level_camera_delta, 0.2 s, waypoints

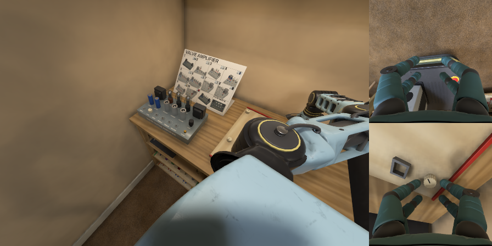R 619 545 398, 21 98 -4, 18 0 98, 35, tips 18 -26 131, 19 25 131, -19 25 131, -19 -25 131. L -217 981 -309, 7 100 -7, -60 10 79, 40, tips 19 28 131, 19 -28 131, -19 -28 131, -19 27 131. Base. Head -47 50. Camera 1399, 0 77 64, 100 0 0

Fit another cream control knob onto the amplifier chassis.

R500500500500499500488t500509500i500492500m500491500r500509500 L499500500499501500499t500500499i500500500m500499500r500501500 B500500500 E501500
